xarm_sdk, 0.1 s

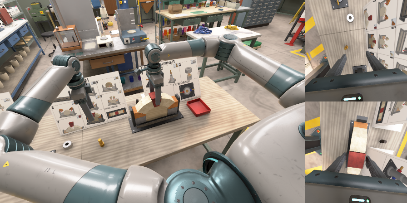R 593 78 179, 0 0 -100, 100 -7 0, 80. L 616 417 198, 1 -1 -100, 100 -8 1, 80. Base. Camera 51 313 693, 68 -28 -68, -41 -91 -4
right.set_servo_cartesian([593.0, 78.3, 178.6, 180.0, 0.0, 86.1])
right.set_gripper_position(529)
left.set_servo_cartesian([616.1, 417.5, 197.7, 179.7, 0.3, 85.6])
left.set_gripper_position(529)
base.move(0.0, 0.0, 0.0)

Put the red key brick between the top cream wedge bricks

right.set_servo_cartesian([593.4, 77.5, 184.1, 180.0, 0.0, 86.1])
left.set_servo_cartesian([616.3, 417.3, 197.7, 179.7, 0.2, 85.6])
base.move(-0.2, 0.2, 0.0)
